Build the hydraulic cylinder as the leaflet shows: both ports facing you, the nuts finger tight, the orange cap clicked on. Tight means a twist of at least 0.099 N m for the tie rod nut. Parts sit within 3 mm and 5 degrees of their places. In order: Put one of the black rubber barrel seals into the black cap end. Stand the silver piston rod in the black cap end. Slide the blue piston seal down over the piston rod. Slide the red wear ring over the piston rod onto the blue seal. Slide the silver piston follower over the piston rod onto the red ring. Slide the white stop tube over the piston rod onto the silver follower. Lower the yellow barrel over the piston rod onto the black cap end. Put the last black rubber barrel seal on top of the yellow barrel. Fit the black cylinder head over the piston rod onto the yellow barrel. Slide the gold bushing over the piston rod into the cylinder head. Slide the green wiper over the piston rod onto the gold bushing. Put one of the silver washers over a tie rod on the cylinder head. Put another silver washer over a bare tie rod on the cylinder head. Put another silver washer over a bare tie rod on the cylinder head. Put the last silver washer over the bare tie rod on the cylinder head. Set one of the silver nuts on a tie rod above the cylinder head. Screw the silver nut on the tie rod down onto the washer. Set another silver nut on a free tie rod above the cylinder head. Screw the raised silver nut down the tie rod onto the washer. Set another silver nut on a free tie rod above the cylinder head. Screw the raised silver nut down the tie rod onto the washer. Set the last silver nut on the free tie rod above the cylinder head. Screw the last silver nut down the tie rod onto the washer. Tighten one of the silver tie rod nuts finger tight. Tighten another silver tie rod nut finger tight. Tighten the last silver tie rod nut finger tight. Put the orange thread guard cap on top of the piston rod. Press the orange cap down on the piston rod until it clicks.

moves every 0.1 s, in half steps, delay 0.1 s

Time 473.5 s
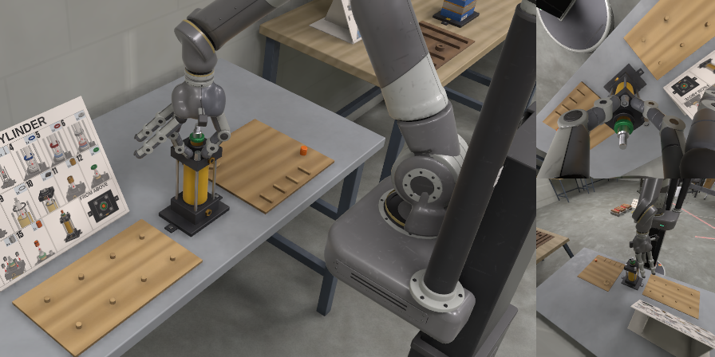C538 R485720554500600501401500489015t500480676i530623659m500518678r470625657e548589512

Rt500499500m500495500
R500500500t500499500m500495500
Rt500505498i500505496m500494497r500499501
Rt500514495i500502498m500484492r500495504
Rt500521491i500498502m500474486r500493506
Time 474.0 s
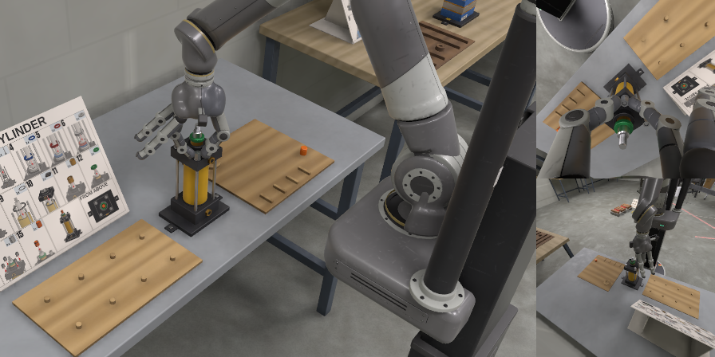C538 R484720554500600501401500489010t500480676i530620661m500514678r470625657e548589511

Rt500521491i500493505m500471485r500493506
Ri500493505r500492506
R500498500500502500500t500520491i500493505m500471485r500492506
R500498500500514500500i500492505r500492506
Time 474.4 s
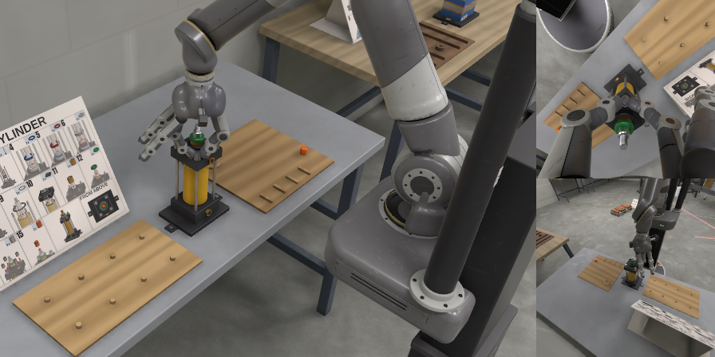C538 R485721554500600501401500489006t500483675i530614666m500513677r470616664e548589512

R500498500500528500500i500492505r500492505
R500498500500532500500i500493504r500493504
R500500500500532500500i500493504
R500500500500532500500i500494503r500494503
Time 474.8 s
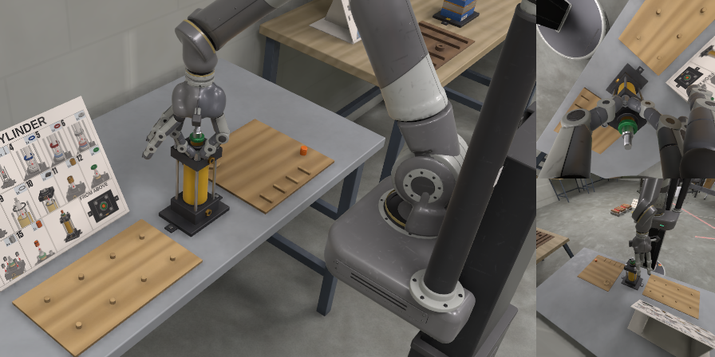C538 R485721554500600501400500506006t500483675i530605672m500513677r470606671e547589511

R500498500500528500500i500495502r500494503
R500498500500516500500r500494503
Rt500515493i500498501m500477489
Rt500505498i500501500m500492497r500501499
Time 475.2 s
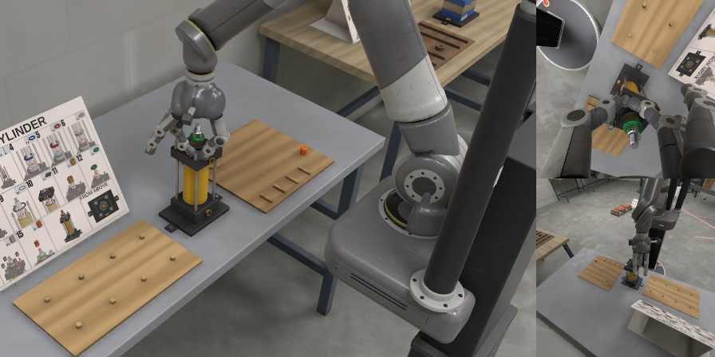C538 R485721555500600501403500525006t500483675i530598675m500513677r470599674e547589510

Rt500499500i500502499m500501500r500504498
Rt500498500m500502500
Rt500497500m500503500r500502499
Rt500497500m500503500
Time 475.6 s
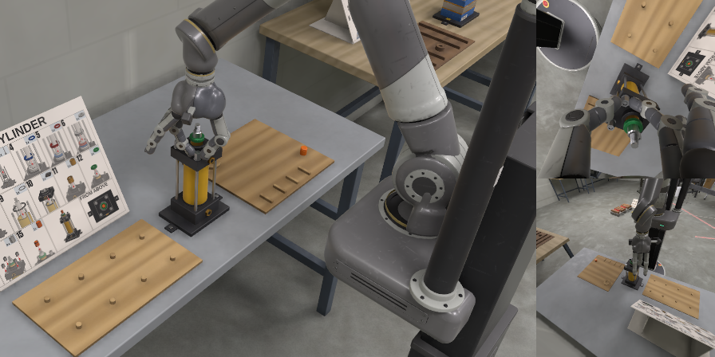C538 R485720555500600501403500525012t500480676i530599674m500516678r470602673e547589510

hold
Ri500506497m500502500r500505497
Ri500514492m500502500r500514492
Ri500518488r500517489
